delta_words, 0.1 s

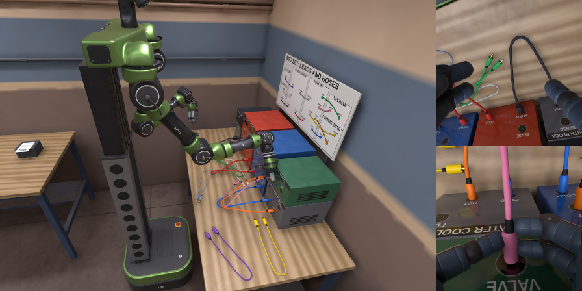R 308 847 932, 11 99 3, -21 0 98, 6, tips 0 -12 127, 12 11 130, -12 12 130. L -129 785 1464, 20 98 -5, 23 0 97, 70, tips 0 44 144, 12 -43 145, -12 -43 145. Base. Camera 1061, 2 56 83, 100 -4 0

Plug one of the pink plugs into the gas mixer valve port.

R right 6 up 1 away 1 tipaway 0 close 6t500514491i500489494m500486492 L right 1 open 1t500500500i500500500m500500500 B500500500
